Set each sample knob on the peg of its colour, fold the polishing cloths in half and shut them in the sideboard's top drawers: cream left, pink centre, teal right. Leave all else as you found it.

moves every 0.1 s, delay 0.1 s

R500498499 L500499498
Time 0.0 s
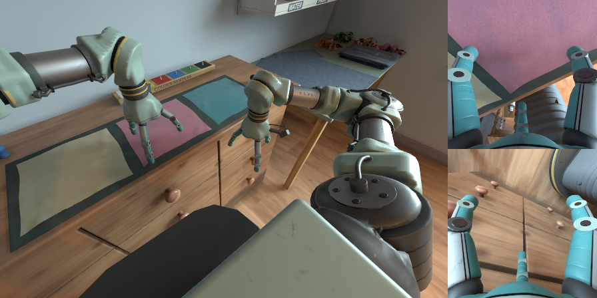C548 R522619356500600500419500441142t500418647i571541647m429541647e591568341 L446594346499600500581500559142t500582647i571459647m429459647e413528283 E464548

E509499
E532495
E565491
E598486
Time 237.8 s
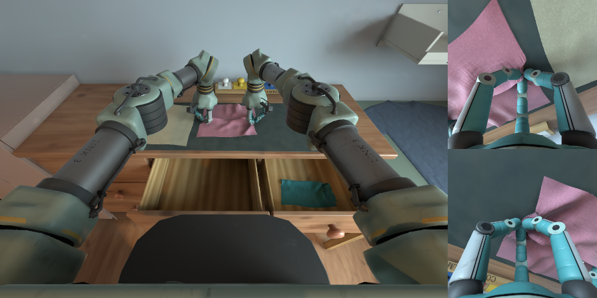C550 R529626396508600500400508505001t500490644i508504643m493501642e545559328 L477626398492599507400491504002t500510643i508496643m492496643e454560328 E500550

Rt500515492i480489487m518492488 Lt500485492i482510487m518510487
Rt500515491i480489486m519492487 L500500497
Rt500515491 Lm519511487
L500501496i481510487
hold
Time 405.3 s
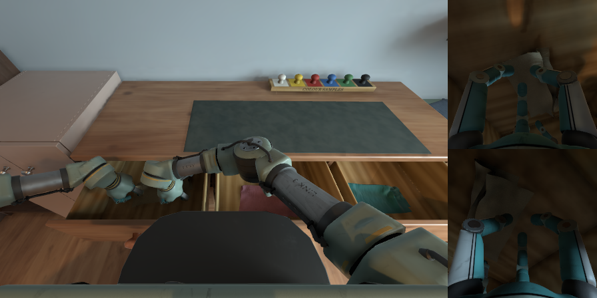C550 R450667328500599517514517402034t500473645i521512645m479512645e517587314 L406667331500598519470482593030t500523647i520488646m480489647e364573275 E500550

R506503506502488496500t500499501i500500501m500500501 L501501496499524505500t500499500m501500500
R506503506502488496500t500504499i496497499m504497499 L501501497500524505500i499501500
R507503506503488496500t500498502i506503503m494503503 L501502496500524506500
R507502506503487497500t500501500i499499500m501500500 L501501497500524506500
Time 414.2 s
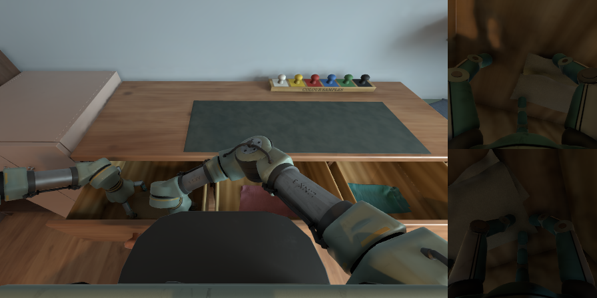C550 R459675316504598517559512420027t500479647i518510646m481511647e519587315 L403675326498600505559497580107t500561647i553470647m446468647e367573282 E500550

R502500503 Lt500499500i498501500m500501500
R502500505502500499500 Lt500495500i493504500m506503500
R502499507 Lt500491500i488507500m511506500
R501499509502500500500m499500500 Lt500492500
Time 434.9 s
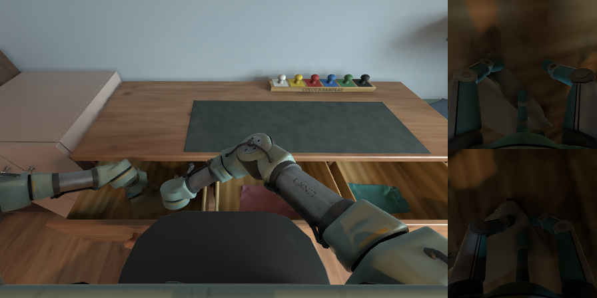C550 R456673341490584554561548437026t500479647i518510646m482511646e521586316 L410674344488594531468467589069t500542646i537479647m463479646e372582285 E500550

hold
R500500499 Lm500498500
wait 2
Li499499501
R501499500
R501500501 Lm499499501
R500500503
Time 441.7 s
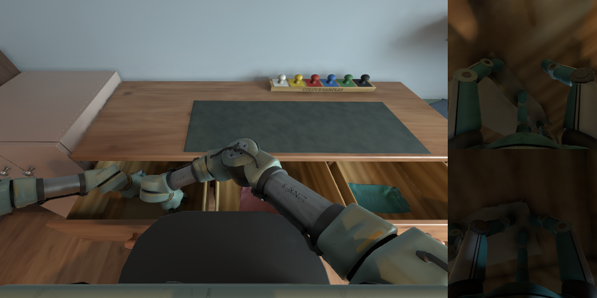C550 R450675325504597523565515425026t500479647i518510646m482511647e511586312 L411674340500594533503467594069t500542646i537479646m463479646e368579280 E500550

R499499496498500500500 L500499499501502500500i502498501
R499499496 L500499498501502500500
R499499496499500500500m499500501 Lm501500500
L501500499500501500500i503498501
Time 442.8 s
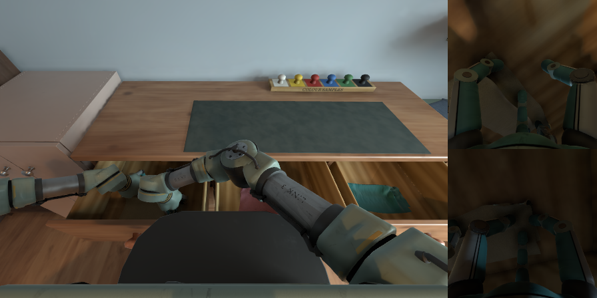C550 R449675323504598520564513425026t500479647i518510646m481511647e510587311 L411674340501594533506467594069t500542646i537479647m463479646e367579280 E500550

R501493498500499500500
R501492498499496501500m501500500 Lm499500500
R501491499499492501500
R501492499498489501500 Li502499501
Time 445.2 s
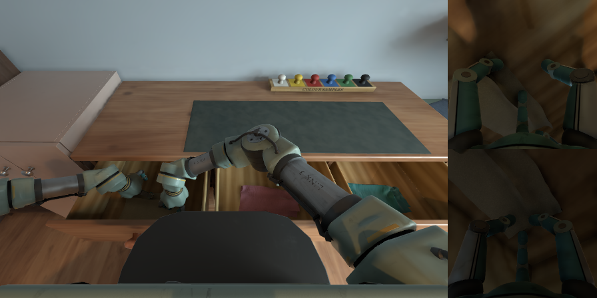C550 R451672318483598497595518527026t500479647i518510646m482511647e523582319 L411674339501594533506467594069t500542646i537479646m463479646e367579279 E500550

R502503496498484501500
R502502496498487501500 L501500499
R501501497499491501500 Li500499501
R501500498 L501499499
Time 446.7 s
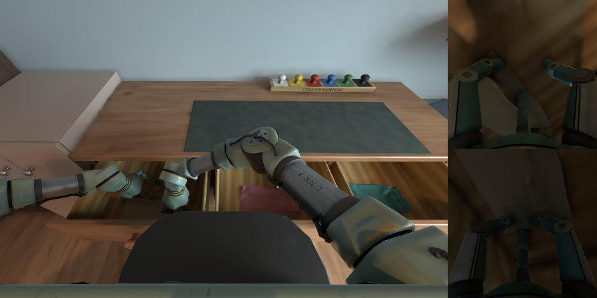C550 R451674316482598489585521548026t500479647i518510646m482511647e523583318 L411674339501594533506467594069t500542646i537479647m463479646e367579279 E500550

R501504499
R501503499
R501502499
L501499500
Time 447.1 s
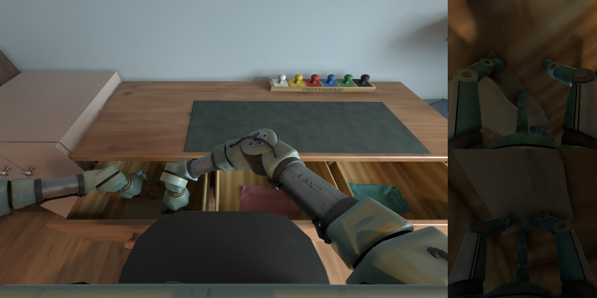C550 R451676316482598490585520548025t500479647i518510646m482510646e523584318 L411674340501594533506467594069t500542646i537479647m463479646e367579279 E500550

R501501499i501501501 Li500498500
R501500499
hold
Li500499500
hold
Ri502502501
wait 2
R501500499500502500500t500498500i504503501m499501500
R501500500500504500500i504503502m498501500
R501500501500507500500t500497500i506504502m496502500
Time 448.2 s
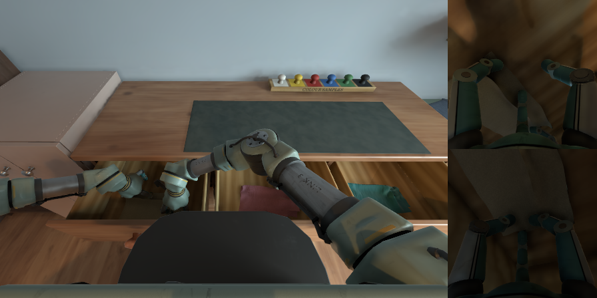C550 R451676316482598490586520548027t500478647i518510646m482511646e523584318 L411674340501594533506467594069t500542646i537478646m463479646e367579280 E500550

R500500501500508500500i507504502
R500500502500509500500t500497500i509505502m495503501 Li500500501
R500500502500508500500i509506502m495503501
R500500502500508500500t500497500i510506502m494503501 L501500499
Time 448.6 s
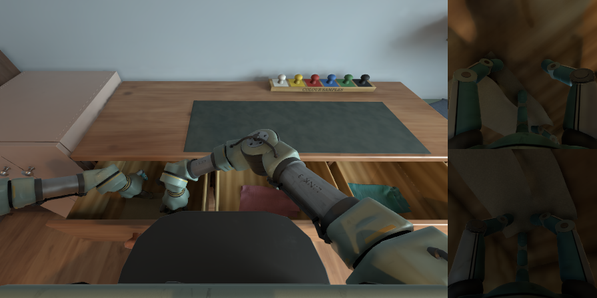C550 R451676317482598491589520540034t500475647i521512646m478513646e523584318 L411674340501594533506467594069t500542646i537478647m463479646e367579280 E500550

R501501502500507500500i510506501
R501501502500507500500t500497500i511507501m494503500 L501499499
R501500502500506500500m494503500
R500500502500506500500t500496500i509507501m493504500 L501499500i500499499
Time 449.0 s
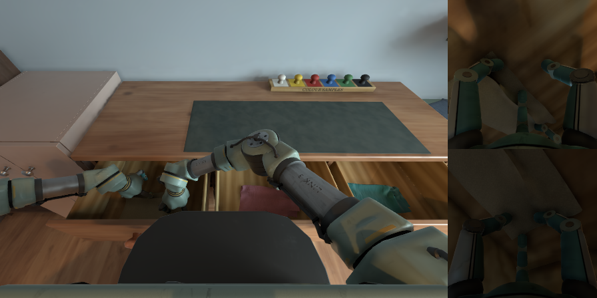C550 R450675318481598493592520533043t500472647i527515646m474515646e523585318 L411674340501594533506467594069t500542646i537479647m463479646e367579280 E500550

R500500502500506500500
R500500502500506500500t500496500i509506501m494503500
R501500502500505500500i508505502
R501500502499504500500t500497500i508506502m495503501 L501499499
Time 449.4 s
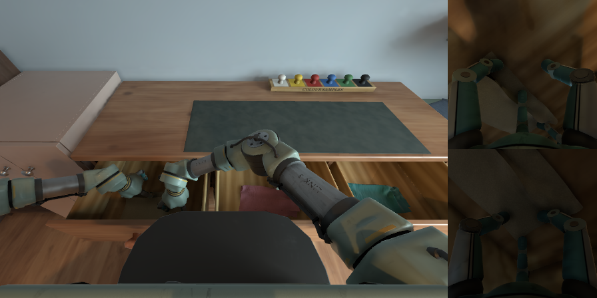C550 R450675318480598494594520527054t500467647i532518646m468518646e523585318 L411674340501594533506467594069t500542646i537478646m463479646e367579280 E500550

R501500503499504500500m500500501 Lm499500500
R501501503500504500500t500496500i508506501 Li499500501
R501501503500504500500t500497500i507505501m502499500 Lm499499501
R501500502500504500500t500496500i508506501m500500499 L500500499
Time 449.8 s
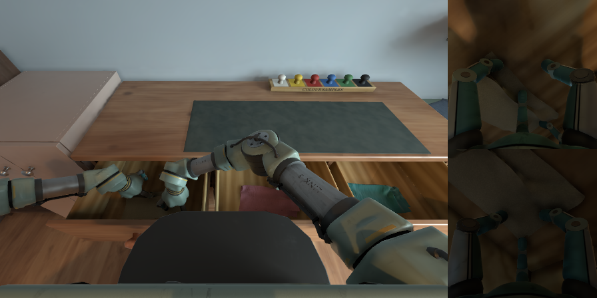C550 R450675319480598495595520523060t500464647i535520647m467519647e523585318 L411674340501594533506467594069t500542646i537479646m463479646e367579280 E500550

R501500502500504500500
R500500502499504500500t500497500i508506501m497502500 L501500500
R500500502 Lm500499500
R500500502499503500500t500496500i507505500m496502500 L501499500
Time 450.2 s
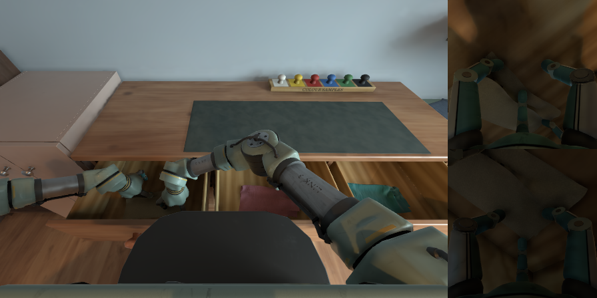C550 R449675320480598496596520519067t500460647i539522647m466520646e523585318 L411674340501594533506467594069t500542646i537479647m463479647e367579280 E500550

R501500502500503500500t500497500i506504500
R501500502i504504500
R501500501i502503500
Ri501502500
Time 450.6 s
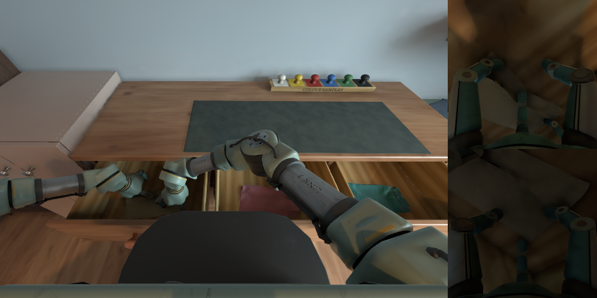C550 R449675321480598497597520516073t500457647i542524646m463521646e523585318 L411674340501594533506467594069t500542646i537479647m463479647e367579280 E500550

Ri500501501
Ri500500501
Ri499500501
Ri499500501 Li501500500
R501499499i498499500
R501498499
R501497498i498499500
R501494498i497499500
R501492498i498499500
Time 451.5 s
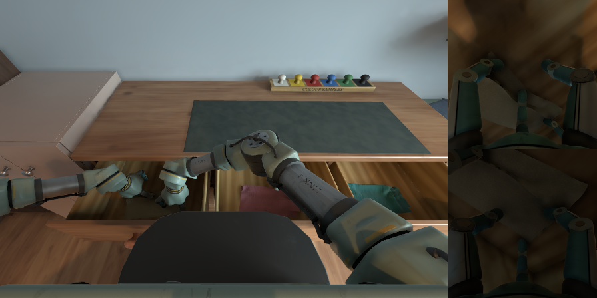C550 R449675321480598497597520516072t500457647i539523647m463521646e523585318 L411674340501594533506467594069t500542646i537479647m463479647e367579279 E500550

R501490498i499499500
R501489497
R501489497
R501489497
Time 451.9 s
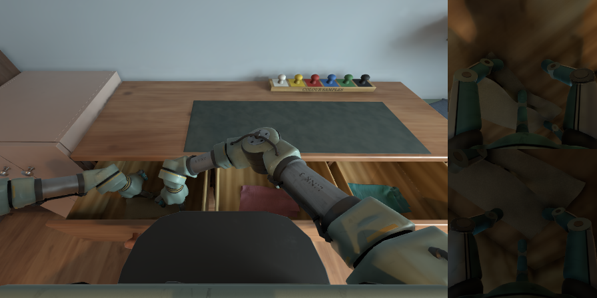C550 R449672321480598496597520516070t500457647i538522647m463521646e523583318 L411674340501594533506467594069t500542646i537479647m463479647e367579279 E500550

R501490496
Lm500500499
hold
hold
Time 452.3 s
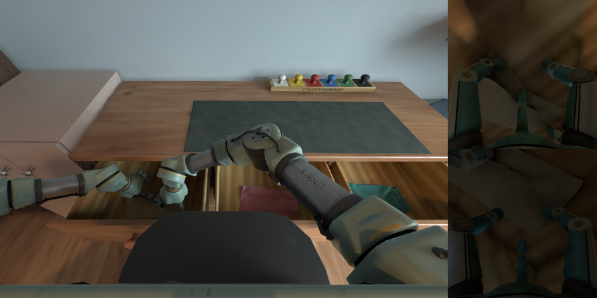C550 R449669320480598496597520516070t500457647i538522647m463521646e524581319 L411674340501594533506467594069t500542646i537479647m463479647e367579279 E500550

R501498499 Lm500500501
L501499499m500500501
hold
R501498499t500501500i499499500m501500500 L501498499
R502496499501500501500 L500496499
R503493497502498501500t500503500i497498500m503498500 L500491497
R504489495503497502500t500510498i488493497m512493498 L501484495
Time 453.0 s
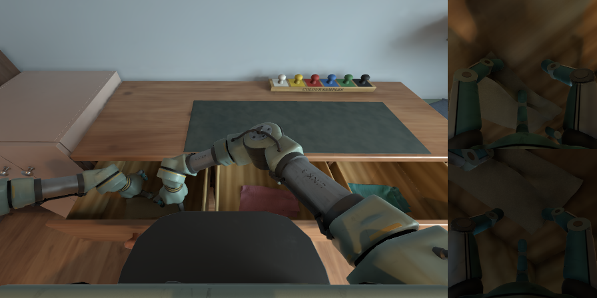C550 R449669320480598497596521516069t500458647i537521647m463521646e524581319 L411674339501594533506467594069t500542646i537479647m463479647e367579279 E500550

R505485494504496502500t500501500i499499500m501499500 L501479489498500500500t500498500i496502499m504502499
R506481493504495502500t500507499i491495498m509495498 L501477484495500499500t500491498i487507497m512507497
R507479494505495502500t500502501i499500501m501500501 L501477479493499499500t500499500i498501500m502501500
R507478494504496501500t500506499i492495498m508496498 L501478476492498499500t500492499i491505498m509505498
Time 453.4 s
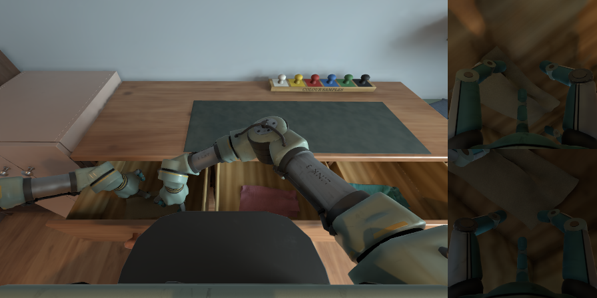C550 R451664318478597500595522522053t500465646i529517646m471517645e527577321 L411668336502595531506469595055t500537645i530482645m470482645e365576277 E500550

R507479494504497501500t500501501i499500501m500500501 L501478476491498499500t500500501i502499501m497499501
R506478494504497501500t500504499i495497499m504497499 L501477476491498500500t500497500i496503500m504503500
R506479494t500510498i489494497m511494497 L501476479491498500500t500501501i503498502m497498502
R505480495503497500500t500501500i499499500m501499500 L501477480492498500500i502499501m498499501
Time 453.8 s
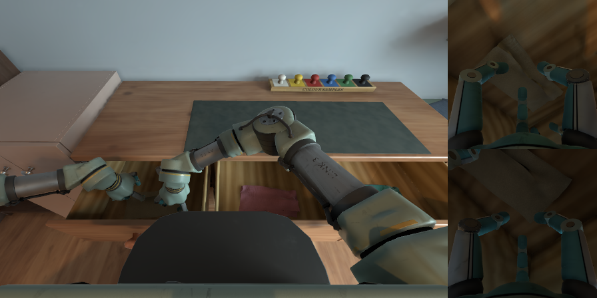C550 R453658317476597504594522526044t500469646i525515645m474515645e529572324 L411661328502598522503478598051t500535646i529484646m471484646e363571274 E500550

R505483496502498500500t500505499i494496499m506496499 L501480484493498500500
R504487497t500498502i505503503m495503503 L501485488
R503492498501499500500t500499501 L501490492497499500500
hold
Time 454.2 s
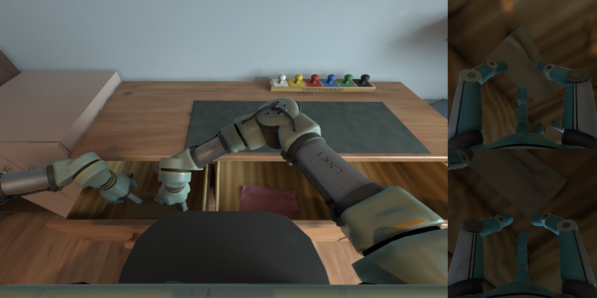C550 R454653316476597505593521529036t500473646i522513646m478513646e530567325 L411656324501599515501485599055t500536647i531482647m469482647e361568273 E500550

hold
hold
hold
R502494499t500502500i496498499m503498499 L501495499499499500500t500498499i497502499m503502499
R503489499500501501500t500506498i491495497m508495497 L501490498t500492498i490505497m510505497
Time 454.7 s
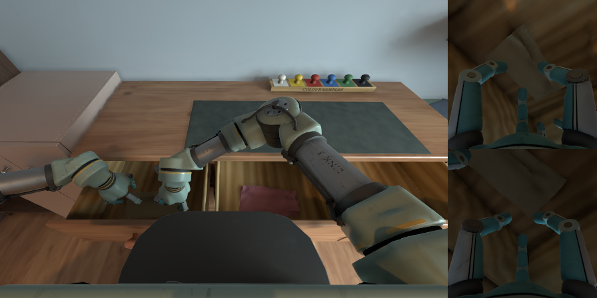C550 R454652316476597505593521529042t500471646i525514647m475515647e530567325 L411655323501599514501486599055t500536647i531482647m469482647e361567272 E500550

R506480499t500504500i496498500m504497500 L502482496497497499500t500495500i496502500m504502500
R509471499501502501500t500504499i494496498m506497498 L502474494496496499500t500494501i495503501m505503501
R513462499501502501500t500500501i500500501m500500501 L503465493494495499500t500501501i500500501m500500501
R517456499501503501500t500503501i498498501m502499501 L503459493493494499500t500494498i491505497m509505497
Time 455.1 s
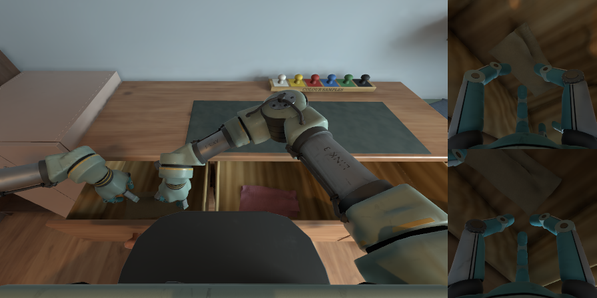C550 R456646316475597506593522528028t500476646i518510645m481511645e532563326 L411650322502599510498490599041t500529646i525486646m475486646e360565272 E500550

R522454500499507502500i498499501 L505455494494494499500t500494500i495503500m505503500e497480500
R527455501497510503500t500507501i497498501m503498501 L506454495496493499500t500490501i492505501m509505501
R531458503496513503500t500505500i496498500m504498500 L508454497499494499500t500491501i493504502m507504502
R534460504495514504500t500506500i496498500m504498500 L509455498500494499500t500498499i497502499m503502499
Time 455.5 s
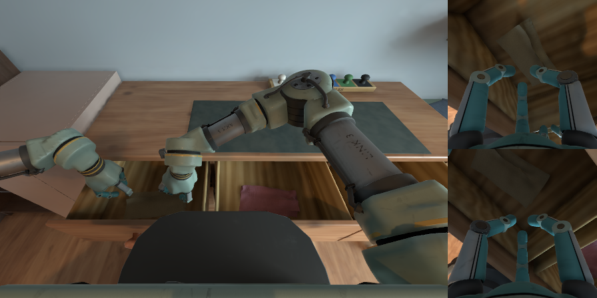C550 R462632316474596507595524520022t500481647i516509647m483510647e540553328 L412636320503600505491495599025t500521647i518490646m482490647e359560271 E500550

R533464504496514504500t500505500i495497500m505497500 L508458500501495499500t500490496i487507494m513507494
R529468503496512504500t500505500m504497500 L507463500501495499500t500496500i496502500m504502500
R523475502497509503500t500502499i497498499m503498499 L506471500t500498502i499501502m501501502
R516483501498506501500t500509496i489494494m511494494 L504479500501497500500t500500502i502499503m498499503
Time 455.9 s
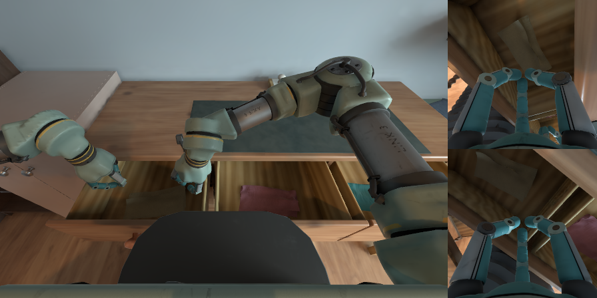C550 R472621318470595507595529505010t500487647i511506647m488507647e554547329 L414623320504600506485494599007t500514645i509494645m491494645e359555270 E500550

R509490501499504501500t500501500i499500500m502499500 Lt500499499i498501499m502501499
R504495500499502500500t500499501i502501501 L502493499t500491496i489507494m512507494
L501497499500500500500t500497499i496502498m504502498
Lt500493497i491505495m509505495
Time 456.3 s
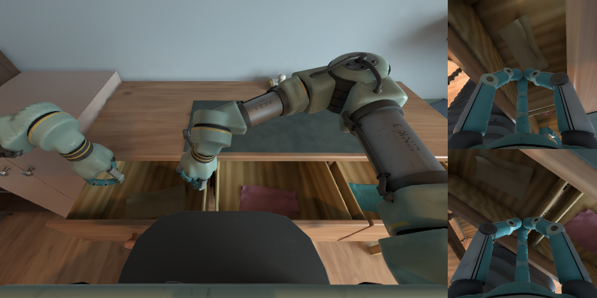C550 R475618318470595507595530500005t500489646i509505646m491505646e559545328 L415619320503600507483494598000t500510644i507497644m494497644e359554270 E500550

Lt500488493i484508489m516508489
Lt500501501i500499501m500499501
Lt500504503i504497503m495497503 B499498500
Li504497503 B497492500
R502499498 B494482500
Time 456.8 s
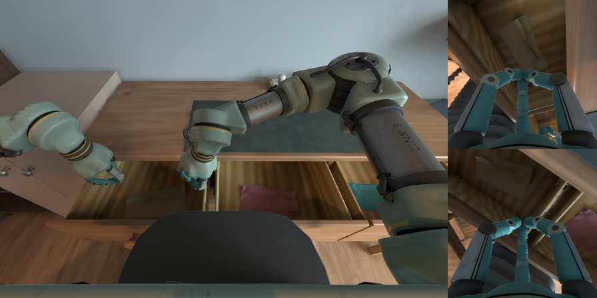C550 R475618318470595506595530500007t500489646i510506646m490505646e559545328 L415619320504600507483494598002t500510645i507496645m493496645e359554270 E500550

L504497498 B490473500
B487464500
B484456500
B482449500
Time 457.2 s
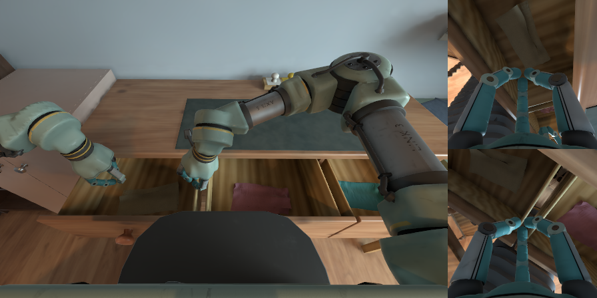C550 R476618318470595506595530500007t500489646i510506646m490505646e561545328 L416619320504600507483494598007t500512647i510495647m490495647e360554270 E500550

B480444500
B478440500
B477437500
B476435500
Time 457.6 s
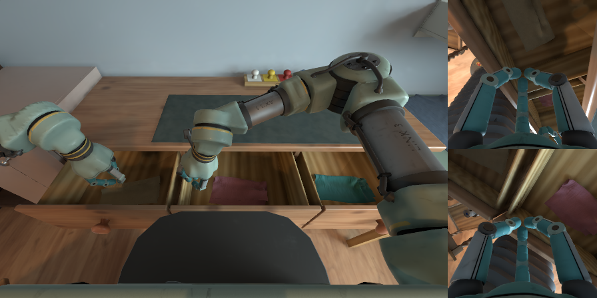C550 R475618318470595506595530500007t500489646i510506646m490505646e560545328 L415619320504600507483494598007t500512647i510495647m490495647e359554270 E500550

B476434500
B477435500
B478438499
B479442499
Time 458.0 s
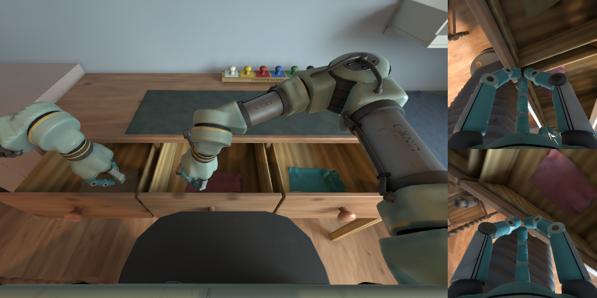C550 R475618318470595506595530500007t500489646i510506646m490505646e559545329 L415619321503600507483494598007t500512647i510495647m490495647e358554271 E500550

B481447500
B483453500
B485461500
B488469500
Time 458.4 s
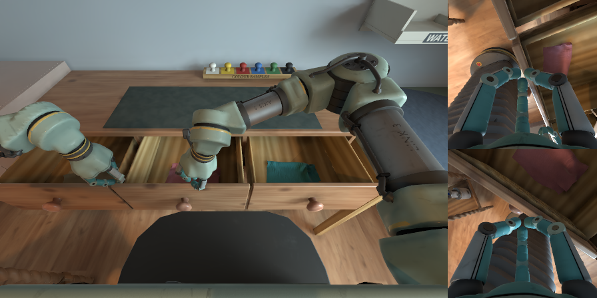C550 R474618318470595506595530500007t500489646i510506646m490505646e558545329 L414619321503600507483494598007t500512647i510495647m490495647e358554271 E500550

B492478500
B496487500
hold
hold
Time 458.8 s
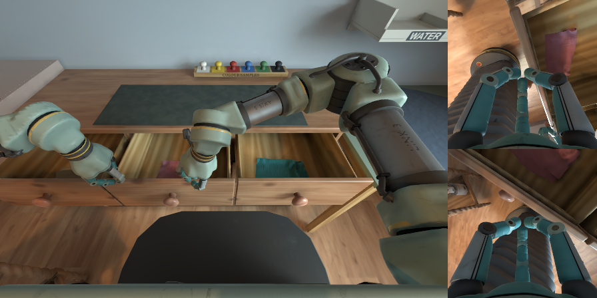C550 R474617319470595506595531500007t500489646i510506646m490505646e558545329 L414619321503600507483494598007t500512647i510495647m490495647e357554271 E500550

hold
hold
hold
hold
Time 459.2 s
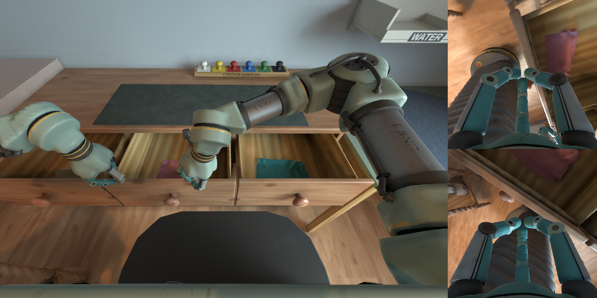C550 R475618318470595506595530500007t500489646i510506646m490505646e559545328 L415619320504600507483494598007t500512647i510495647m490495647e359554270 E500550

hold
hold
hold
hold
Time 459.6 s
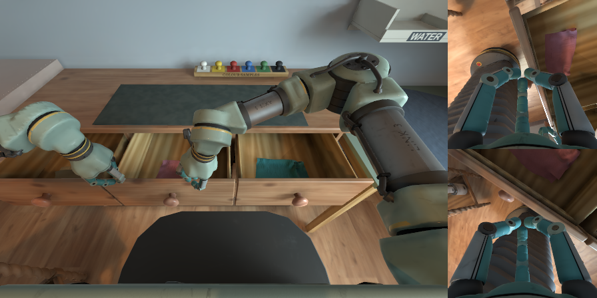C550 R475618318470595506595530500007t500489646i510506646m490505646e559545328 L415619320504600507483494598007t500512647i510495647m490495647e359554270 E500550

hold
L497499498501500500500
L492499497502500499500
L482501496505500498500
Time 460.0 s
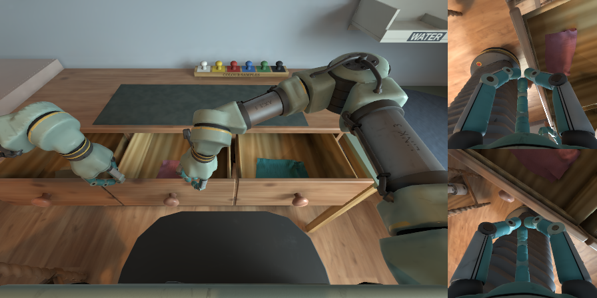C550 R475618318470595506595530500007t500489646i510506646m490505646e559545328 L415619320504600507483494598007t500512647i510495647m490495647e359554270 E500550

L473502494507500497500
L463504492509500495500
L457505491511500495500
L452506489512500494500
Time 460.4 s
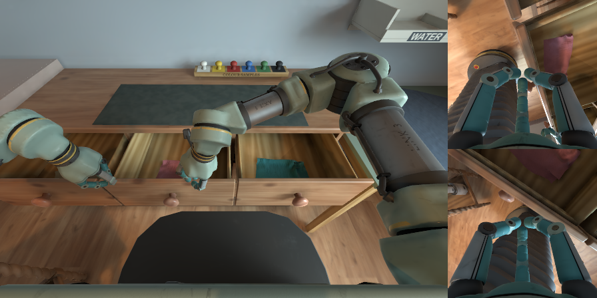C550 R475618318470595506595530500007t500489646i510506646m490505646e559545328 L407620319507599513483488598007t500512647i510495647m490495647e355554259 E500550

L450508488512499495500
L453509487512499497500
L458509487512498500500
L461509487513497502500
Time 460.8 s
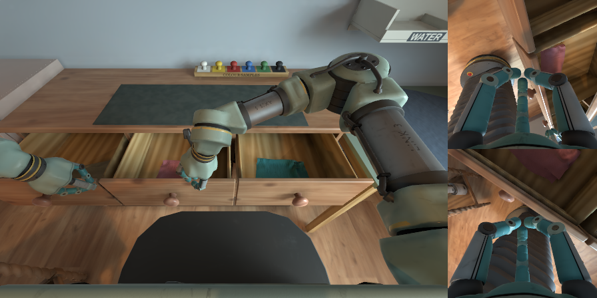C550 R475618318470595506595530500007t500489646i510506646m490505646e559545329 L392623317513596526481477595007t500512647i510495647m490495647e353553239 E500550

L463509487513497503500e503498460
L463510486513497503500e504499461
L463511486513497503500e505501464
L462511485513496503500e506501466
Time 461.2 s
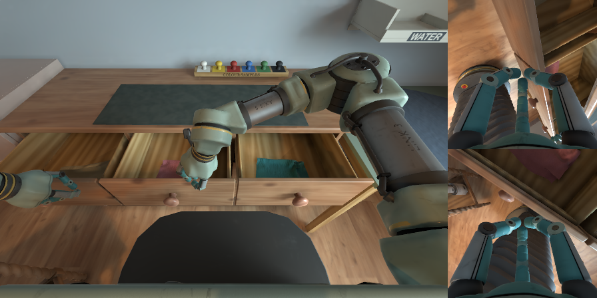C550 R475617318470595506595530500007t500489646i510506646m490505646e559545329 L379626313510591539479463591007t500512647i510495647m490495647e354552225 E500550

L462512484513496504500
L462512484513496504500
L462513484512497504500
L462513485512497503500
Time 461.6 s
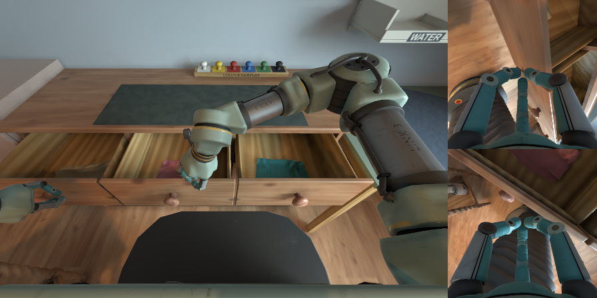C550 R475618318470595506595530500007t500489646i510506646m490505646e559545329 L366630309505585552477450584007t500512647i510495647m490495647e356552213 E500550

L463513485513497503500
L465513487513496503500
L467514488513496503500e504509490
L471514491511497502500e502510496
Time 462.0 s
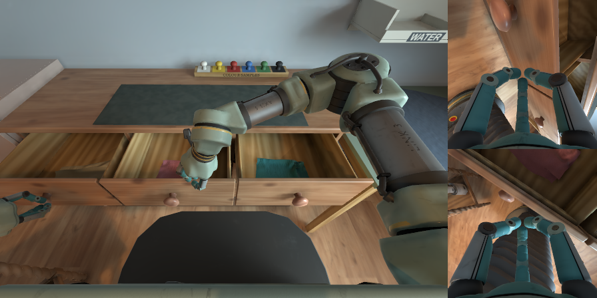C550 R475618318470595506595530500007t500489646i510506646m490505646e559545329 L354635305500577564476438575007t500512647i510495647m490495647e358553207 E500550

L473514491509498502500e504519492
L474515493508499501500e507535489
L476518495506500499500
L478523498506501496500
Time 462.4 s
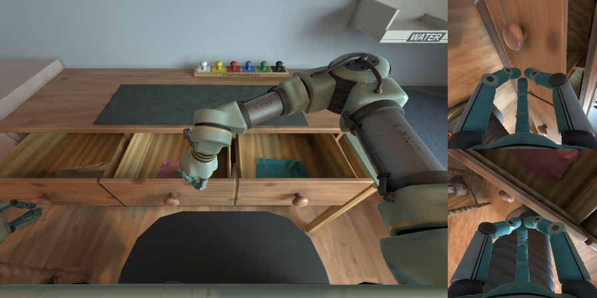C550 R475618318470595506595530500007t500489646i510506646m490505646e559545329 L344640303497570572475430567007t500512647i510495647m490495647e359558204 E500550

L480525501505503495500e512558500
L481529503505503494500e511556510
L483529504505504494500e510552517
L486524504504503495500e511547517
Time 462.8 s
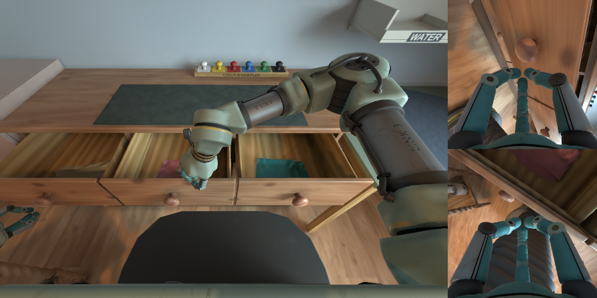C550 R475618319470595506595530500007t500489646i510506646m490505646e560545329 L337648303502566575473428563007t500512647i510495647m490495647e364577202 E500550

L491517503503502496500e511539514
L496509501e508526509
Le504513505
hold
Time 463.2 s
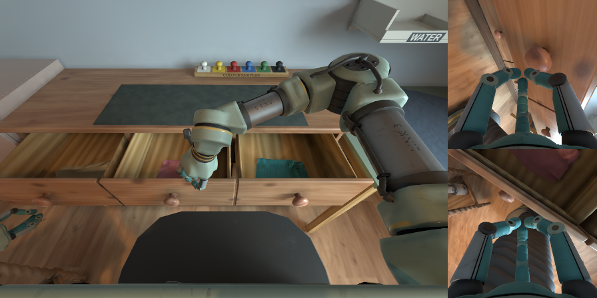C550 R475618318470595506595530500007t500489646i510506646m490505646e560545329 L333655304507562578471427561007t500512647i510495647m490495647e367590206 E500550

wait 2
L500498499
L499497498
L496496497499500501500
L493495495497499502500
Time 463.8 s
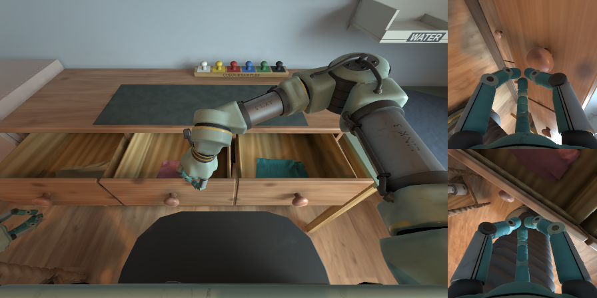C550 R475618318470595506595530500007t500489646i510506646m490505646e560545329 L333656304507562578471427561007t500512647i510495647m490495647e368591206 E500550

L490494493495499504500
L487493491494498505500
L485491491493498506500
L483489491492498506500e486471506
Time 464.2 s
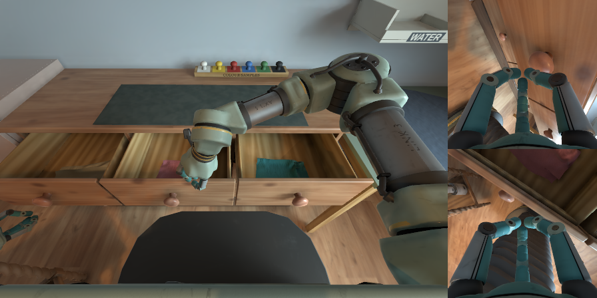C550 R475618318470595506595530500007t500489646i510506646m490505646e560545329 L330655302504566575472429564007t500512647i510495647m490495647e366587206 E500550

L482488493491498507500e484466509
L482488495490499508500e483465514
L484488498490499508500e483464518
L488489502490500508500
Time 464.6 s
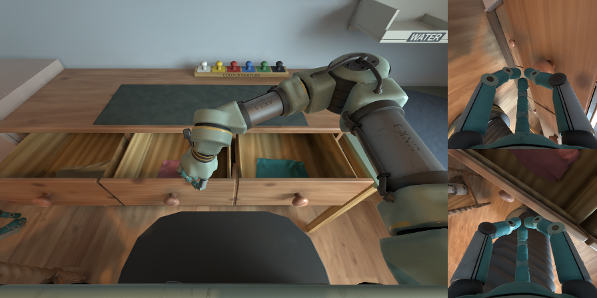C550 R475618318470595506595530500007t500489646i510506646m490505646e560545329 L323652300497573568476433570007t500512647i510495647m490495647e362577208 E500550

L492491506490500508500
L497495510490501508500e486466530
L501499514491502507500e487468535
L505504515493502507500e489474536
